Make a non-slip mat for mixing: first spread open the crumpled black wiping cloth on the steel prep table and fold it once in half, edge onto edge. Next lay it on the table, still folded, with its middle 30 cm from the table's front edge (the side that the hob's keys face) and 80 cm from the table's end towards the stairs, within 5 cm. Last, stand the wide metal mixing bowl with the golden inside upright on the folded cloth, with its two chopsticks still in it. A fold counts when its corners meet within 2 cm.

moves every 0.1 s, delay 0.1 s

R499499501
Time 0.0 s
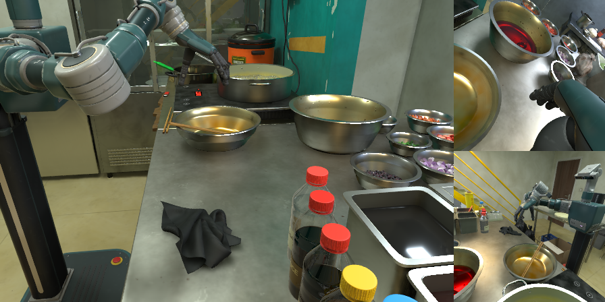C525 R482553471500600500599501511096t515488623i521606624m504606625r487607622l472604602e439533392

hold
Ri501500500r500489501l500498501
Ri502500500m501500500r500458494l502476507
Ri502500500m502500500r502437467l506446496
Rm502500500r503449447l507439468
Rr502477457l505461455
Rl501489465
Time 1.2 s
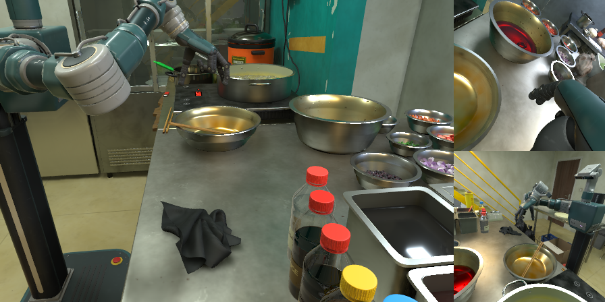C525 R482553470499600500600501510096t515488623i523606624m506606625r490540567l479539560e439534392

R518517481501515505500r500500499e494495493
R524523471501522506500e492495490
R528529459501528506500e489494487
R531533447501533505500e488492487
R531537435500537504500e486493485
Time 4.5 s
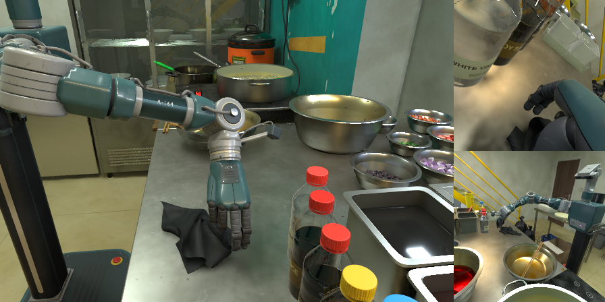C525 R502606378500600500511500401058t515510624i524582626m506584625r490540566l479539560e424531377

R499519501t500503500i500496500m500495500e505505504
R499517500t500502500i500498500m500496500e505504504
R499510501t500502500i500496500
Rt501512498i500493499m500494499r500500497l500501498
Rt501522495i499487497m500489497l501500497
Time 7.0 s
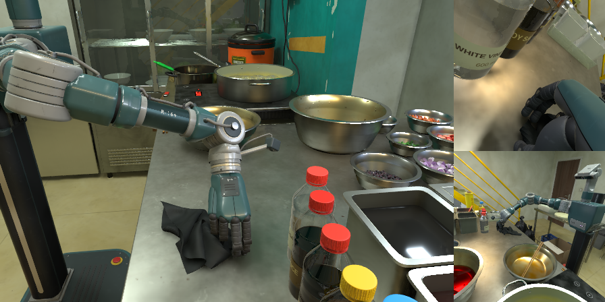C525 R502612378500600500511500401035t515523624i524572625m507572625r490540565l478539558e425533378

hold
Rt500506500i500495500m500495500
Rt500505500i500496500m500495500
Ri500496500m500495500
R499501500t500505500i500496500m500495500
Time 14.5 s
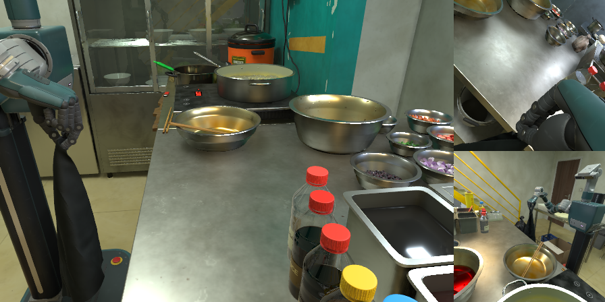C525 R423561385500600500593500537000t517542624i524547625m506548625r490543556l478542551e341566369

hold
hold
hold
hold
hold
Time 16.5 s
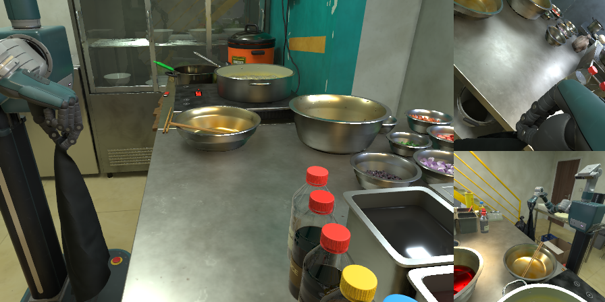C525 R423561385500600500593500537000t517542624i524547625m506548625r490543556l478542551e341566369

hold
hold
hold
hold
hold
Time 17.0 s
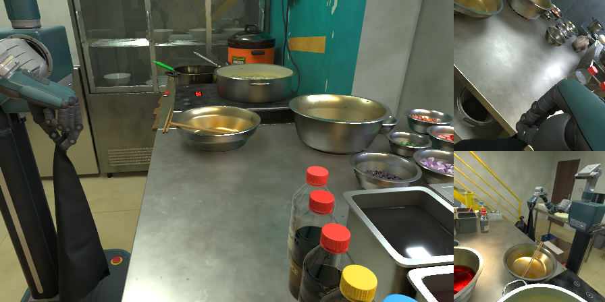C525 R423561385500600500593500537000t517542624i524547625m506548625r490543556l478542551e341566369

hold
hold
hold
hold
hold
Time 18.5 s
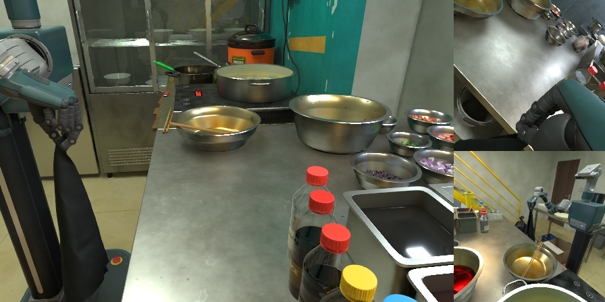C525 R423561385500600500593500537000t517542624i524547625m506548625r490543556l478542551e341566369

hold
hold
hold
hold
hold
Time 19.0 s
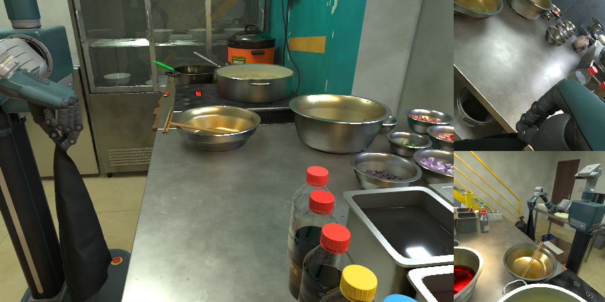C525 R423561385500600500593500537000t517542624i524547625m506548625r490543556l478542551e341566369

hold
hold
hold
hold
hold
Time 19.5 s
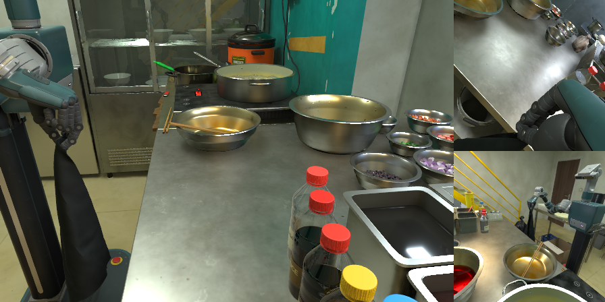C525 R423561385500600500593500537000t517542624i524547625m506548625r490543556l478542551e341566369

R503522501
R506545501e481518516
R506557502e478521520
R506557502e480518519
R506557502e482516518
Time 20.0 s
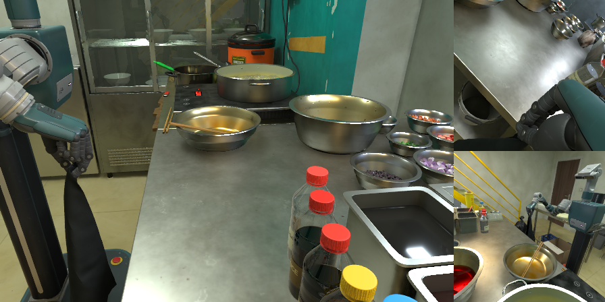C525 R425581386500600500593500537000t517542624i524547625m506548625r490543556l478542551e333572376

R507557502e482507514
R509556502e483489505
R511553503e488474494
R518540505e504474485
R526524507
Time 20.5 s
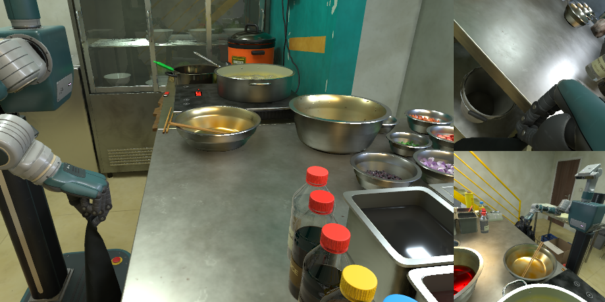C525 R429606386499600500593500537000t517542624i524547625m506548625r490543556l478542551e328569378

R531511509
R531506510
R529502510e530496485
R528500509e529497487
R527499509e529495488
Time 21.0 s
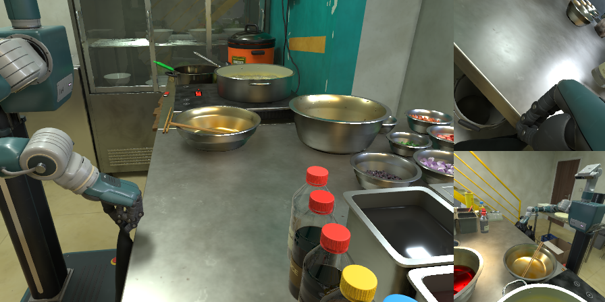C525 R446611391500600500593500537000t517542624i524547625m506548625r490543556l478542551e344563367

R527499508e530491488
R527499508e530483487
R528499508e532476487
R527500509e533472488
R527499509e535474491
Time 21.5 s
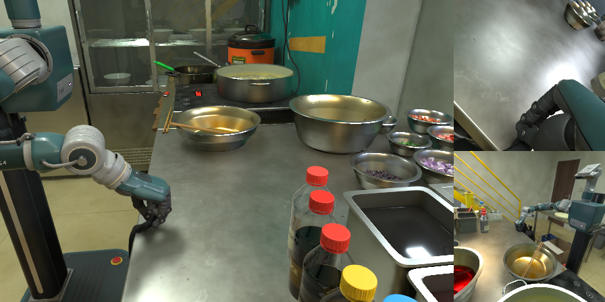C525 R459611394500600500593500537000t517542624i524547625m506548625r490543556l478542551e357556362

R527499509e535473493
R527499509e536475496
R528499509500501499500e536477498
R530499509e536481501
R535499511501502497500
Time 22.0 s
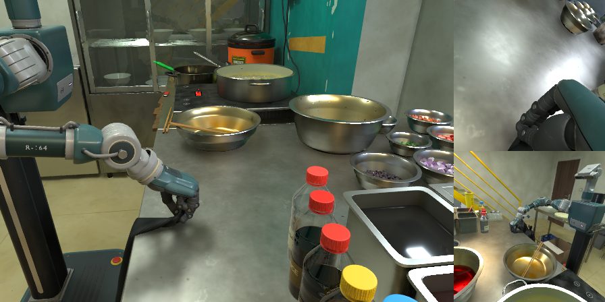C525 R473611398500600500593500536000t517542624i524547625m506548625r490543556l478542551e375543359

R541498513501503496500
R544499514501503495500
R544499514501503495500
R544498513501503495500e539498512
R544498513501503494500
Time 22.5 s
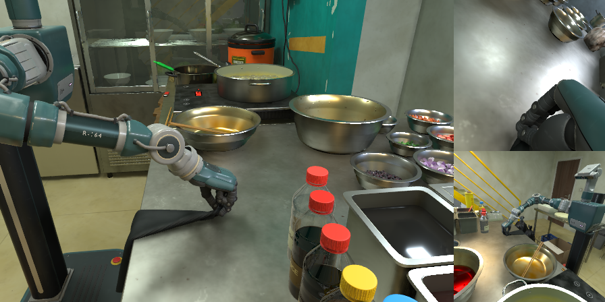C525 R495611404507600502594493532000t517542624i524547625m506548625r490543556l478542551e397535363

R543499513501503495500m497480487
R544497514501503494500
R544498514501503494500
R544499513501503495500
R544499513502503495500
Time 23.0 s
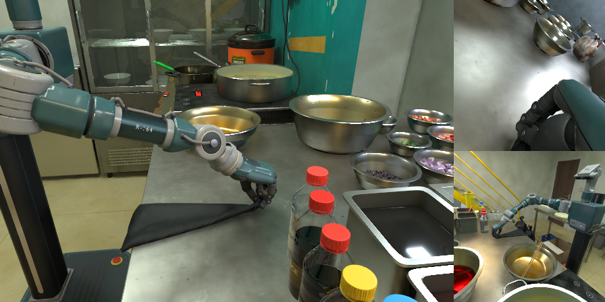C525 R521611411516599504595484527000t517542624i524547625m506548625r490543556l478542551e420535374

R544498513502503494500e535505527
R543499513501503494500e533505529
R544498513500503494500e531508532
R543499513500504495500e531514534
R542498512501503495500e528518535
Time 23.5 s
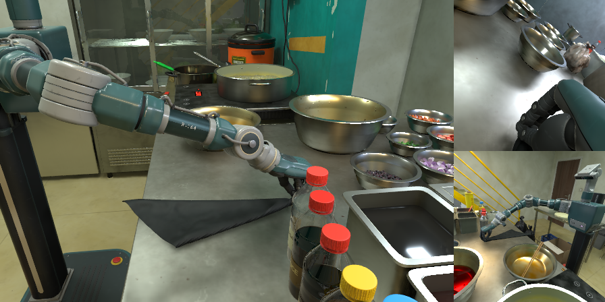C525 R545611418524597505595475521000t517542624i524547625m506548626r490543556l478542551e436539389

R535500510
R525501507500501498500t504537478
R512501504t502525487i497493496m499491493r500499502l500499501
Rt499498498i501512501m500512499r500499504l501498506
Rt498478500i501523501m500526500r500497507l501498505
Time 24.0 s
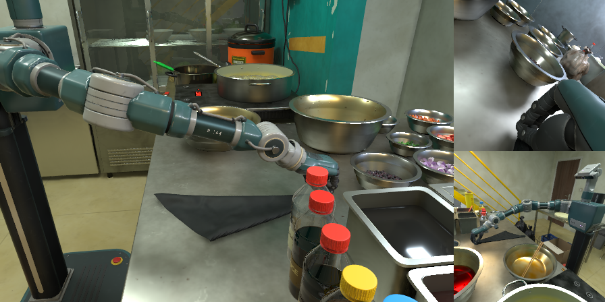C525 R557611421527596506594473519000t518542624i524549625m507550625r490542557l478541551e443546399

Rt497472501i500525500m500525500r500498507l501499507
Rt498475501i499519500m499519500r500499505
Rt499488500i499509500m499507500r500500502l500500502
Rt500493500i500502500m499501500r500500502l500500501
R498501501
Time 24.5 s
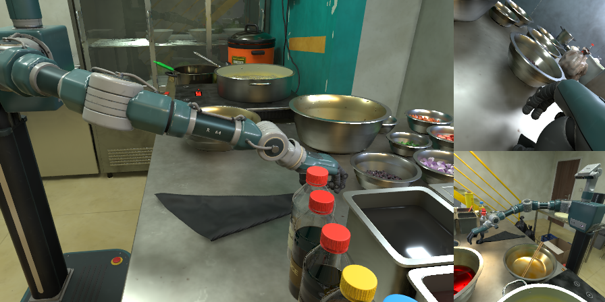C525 R557611421527596506594472519043t515518624i524576626m506577625r490540565l479539559e444545399

hold
Rt500496501
Rt500496501
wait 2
R491481501499500503500
R484462500498500507500
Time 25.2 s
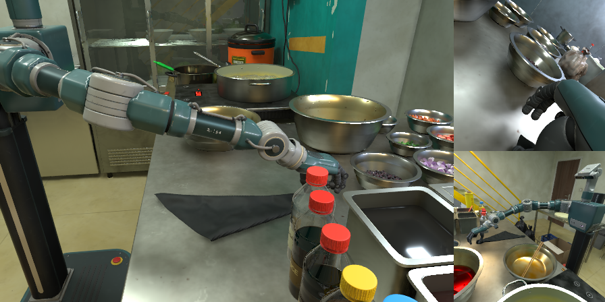C525 R557610421527596506594473519044t515517624i524576625m506576625r490540566l479539560e444546400

R474451498498501508500t500499500
R464460498498501509500t500503500
R455473496499502508500e477472472
R450484496499503508500e471477471
R446491495499503507500e468484470
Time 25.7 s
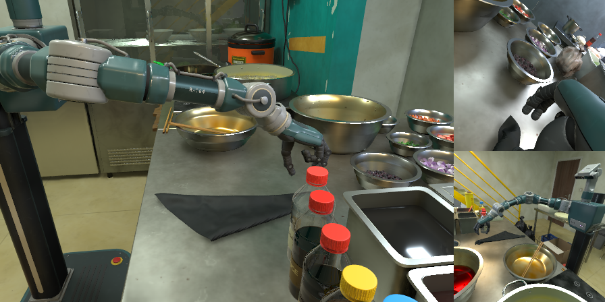C525 R541592419514599502597486518045t515516625i524576625m506576625r490540566l479539560e435529388

R445493495499503507500e468490472
R445494495499503507500
R446495496499503507500
R446497495499502506500
R446498495500501505500
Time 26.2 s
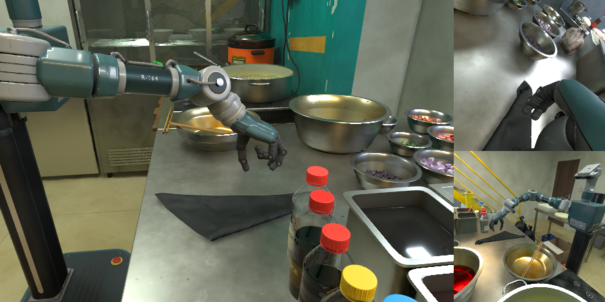C525 R513589416503600500599497512044t515517625i524576625m506576625r490540566l479539560e418524374

R445501494
R445503495
R445505495
R445505495
R445506495
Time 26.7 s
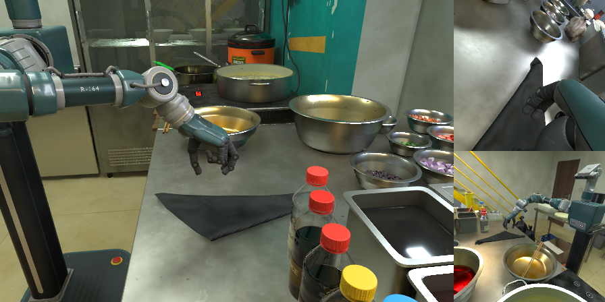C525 R483590412501600500599499511044t515517625i524576625m506576625r490540566l479539560e391535361

R445506495
R445506494e443531496
R449505495e446532501
R467503498
hold
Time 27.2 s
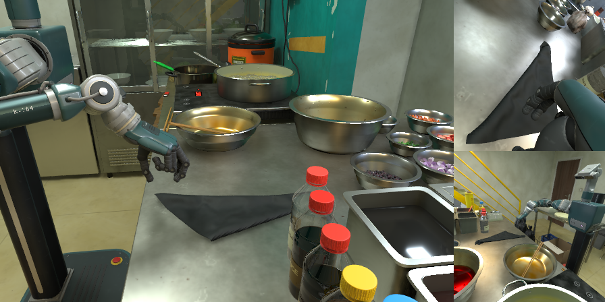C525 R459593410501600500599499511044t515517625i524576625m506576625r490540566l479539560e369547359

hold
R501500501
R499502502500501500500t500503500i500498500m500498500
R497510509500507500500t500506499i500497500r500500499
R495519516500513500500t500502500r499500500
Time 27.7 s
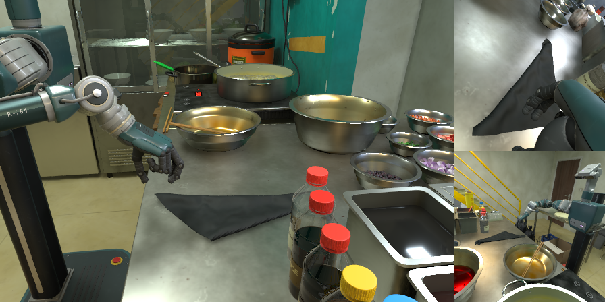C525 R458594410500600500599500510042t515518625i524575625m506575625r490540566l479539560e366548359

R495524521500517500500t500504500i500497500m500498500r500500499e525482498
R495526520500517500500t501512498i499494499m500494499r500501498l500500498e532479499
R496525517500513500500t500501500i500499500m501500500r501500500l500499500e531484501
R497523512500509500500t500498500m501499500r500500501l500500501
R498522506500505500500m500501501l500500501
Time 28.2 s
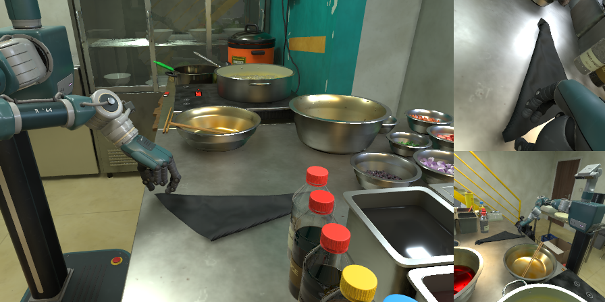C525 R456607419500600500599500483032t515524624i524571625m507572625r490540565l479539559e381540359

R498520503
R498512501
hold
R498502501
Rt500503500i500497500m500498500
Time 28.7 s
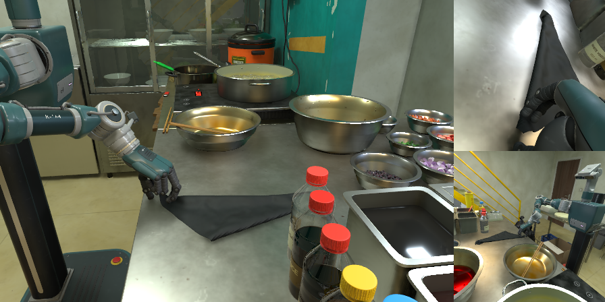C525 R456612419501600500598499482034t515522624i524571625m506571625r490540566l478539560e384539359

Rt500505500i500495500m500496500
Ri500495500
Rt500504500i500495500m500496500
Rt500504500i500495500m500496501
Ri500495500
Rt500504500i500495500m500496500
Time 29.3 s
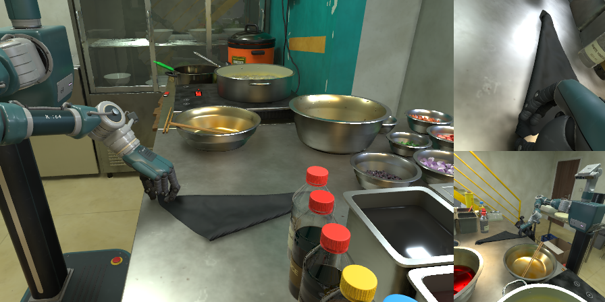C525 R456612420501600500598499482022t515528624i524565625m506566625r490540566l478539560e385539359

Rt500504500i500495500m500496500
Ri500495500m500496500
Rt500504500i500495500m500496501
Rt499504500i500495500m500497501
Rt499504500i500495500m500496501
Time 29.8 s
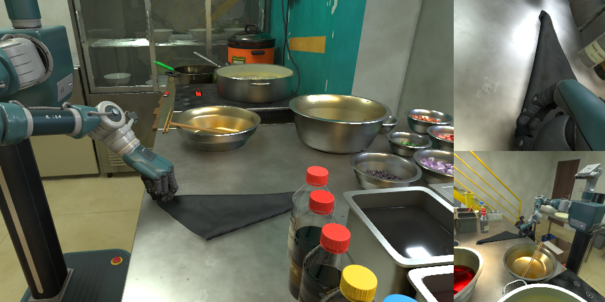C525 R456612420501600500598499482009t516533624i524557625m506559625r490540566l478539560e385539359

Rt500504500i500495500m500496500
Rt500504500i500495500m500496500
Rt500504500i500495499m500496500
Rt500505500m500496501
Rt500502499m500496500
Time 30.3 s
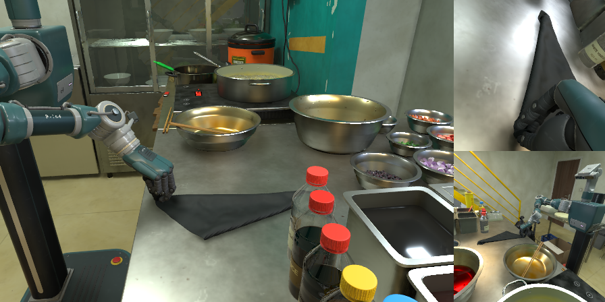C525 R456612420501600500598499482000t515537625i524550626m506553625r490540566l478539560e384539359

Rt500503499i499498499m501500500
Rt502519493i497492497m500494496r500500499l501500499
Rt504533485i495486494m499488492r500500497l501500497
Rt506543477i493481491m498482489
Rt506541477i494480490r500500497l501500497
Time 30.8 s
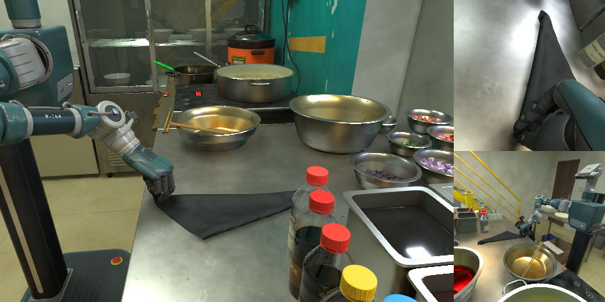C525 R456612420501600500598499482000t514539625i523549625m506551624r490540565l479539559e385539359

R499502500i495479489r500500497l501500497
hold
Rr500500497l500500498
R499500501i493480490r500500497l500500498
R502488502l500500498
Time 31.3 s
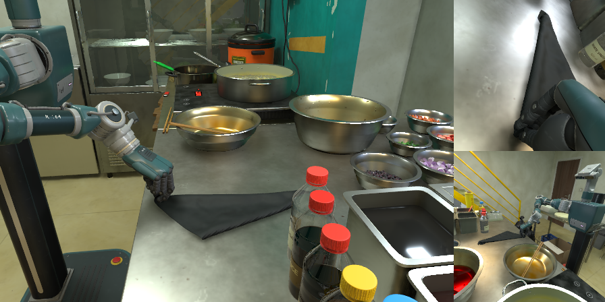C525 R456612419501600500598499482000t515541624i524550626m505549624r490540560l479539554e384539359

R505474504r500501498l500501498
R507464505
R506462506t506539478m499483490
R507462505r499501499l500501499
R506465505
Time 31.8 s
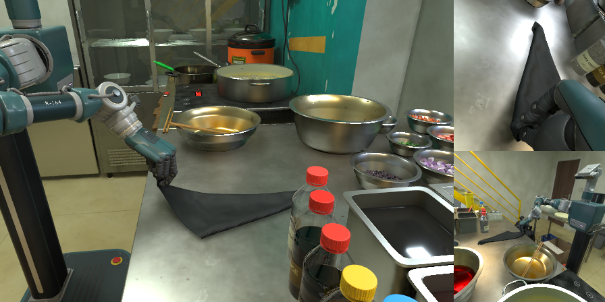C525 R459600421500600500598500482000t515542624i525550626m505549624r490541557l479540552e385538359

R504478504i492479489r500501499l500501499
Rt505539477r500501499
R499499501r500502499
Ri492478489
hold
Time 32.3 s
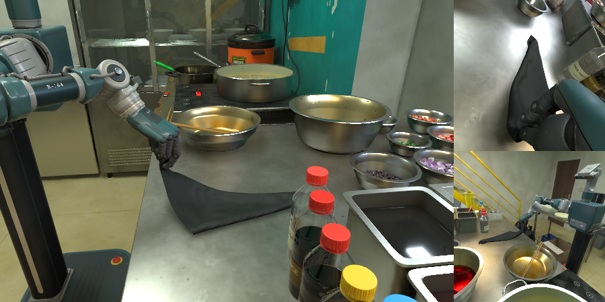C525 R461590422500600500598500482000t515543624i525550626m506549624r490543556l478541551e386537360

hold
hold
hold
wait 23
R504479501
R509457500
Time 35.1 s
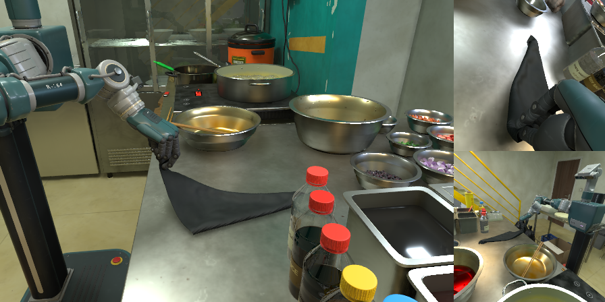C525 R461590422500600500598500482000t515543624i525550626m506549625r490543556l478541551e387537360

R512445500
R512446500
R510446498
R507446495
R502446490499498500500
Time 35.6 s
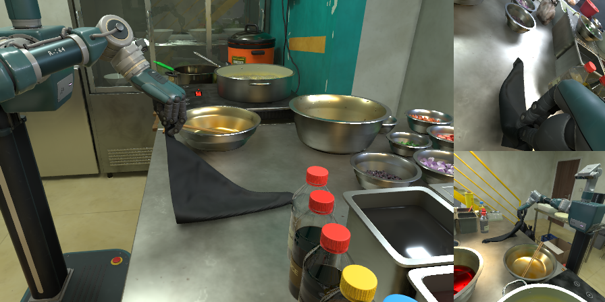C525 R467566421500600500598500482000t515543624i525550626m506549625r490543556l478541551e392533361

R497447486499496500500
R490450481500493500500
R485453477500490500500
R480456473500489500500
R478459471500489500500
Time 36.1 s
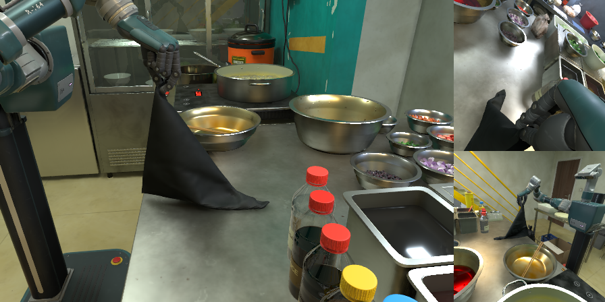C525 R463538411500600500600500493000t515543624i525550626m506549625r490543556l478541551e389531360

R474464470500489500500
R470469470499489500500
R463484471499492500500
R458500473500495500500
R455516478e469537499
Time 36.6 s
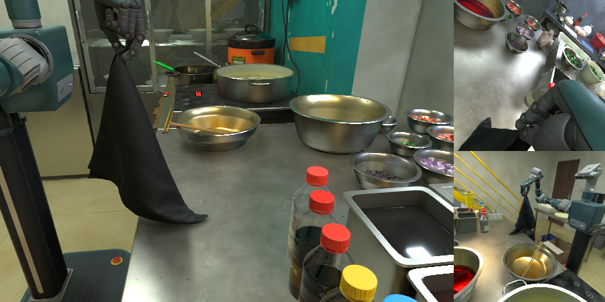C525 R448524396500600500599500510000t515543624i525550626m506549625r490543556l478541551e379538359

R457526483e468541502
R460533486e458542505
R463537488e445536509
R469542490e437530514
R478546493e435522519
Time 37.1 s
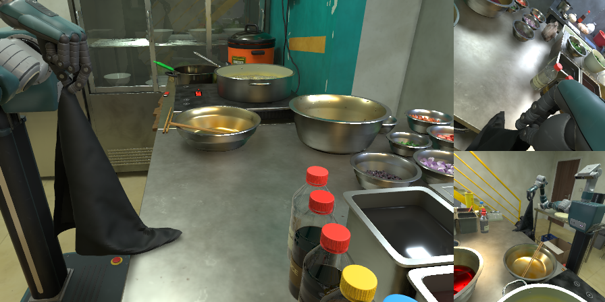C525 R428540387501600500599499511000t515543624i525550626m506549625r490543556l478541551e355556362

R488551496
R495549499
R500532501
R501512501
hold
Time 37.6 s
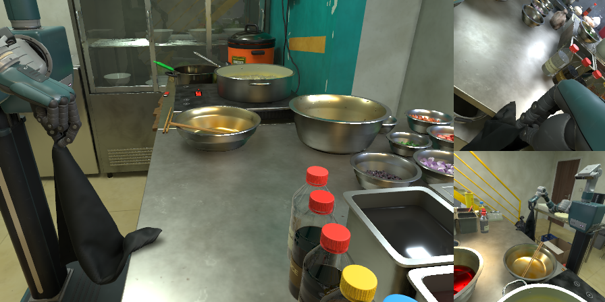C525 R423560386500600500599500511000t515543624i525550626m506549625r490543556l478541551e337564370

R500500501
hold
hold
hold
hold
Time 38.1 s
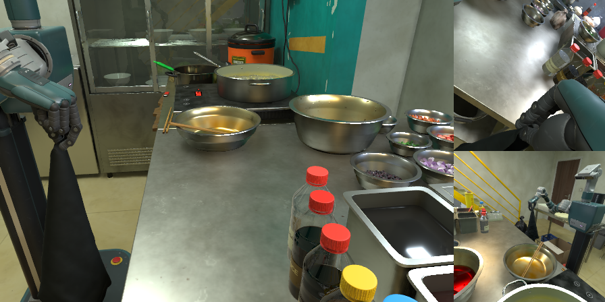C525 R423561385500600500599500511000t515543624i525550626m506549625r490543556l478541551e337564370

hold
hold
hold
hold
hold
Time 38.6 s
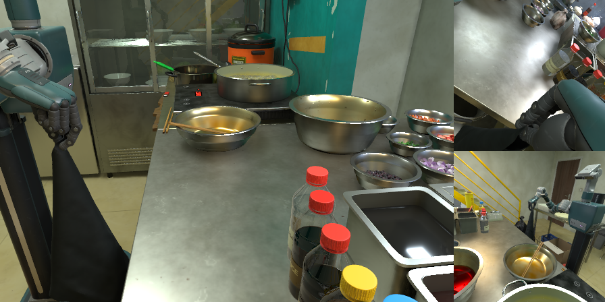C525 R423561385500600500599500511000t515543624i525550626m506549625r490543556l478541551e337564370

hold
hold
hold
hold
hold
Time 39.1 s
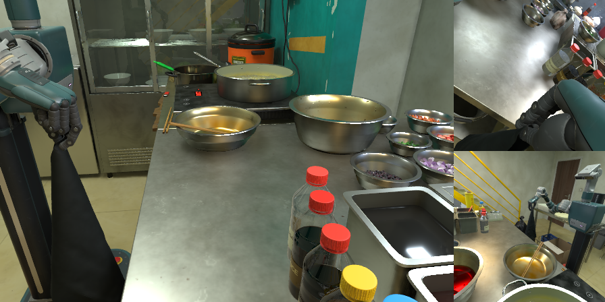C525 R423561385500600500599500511000t515543624i525550626m506549625r490543556l478541551e337564370

hold
hold
hold
hold
hold
